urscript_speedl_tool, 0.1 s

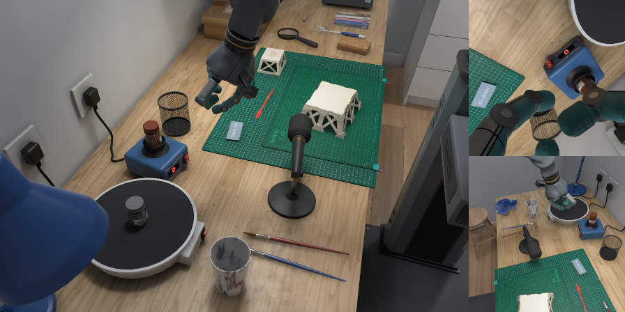R -40 477 659, -31 95 4, -94 -31 14, 9, tips 0 0 147, 16 10 109, -16 10 108. Camera 698, 0 68 73, 100 1 0

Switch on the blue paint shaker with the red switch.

speedl(in_tool([0.000, 0.000, 0.000, 0.00, 0.00, 0.00]), a=5)
rq_move(237)
set_thumb([0.000, 0.000, 0.000])
set_index([0.000, 0.000, 0.000])
set_middle([0.000, 0.000, 0.000])
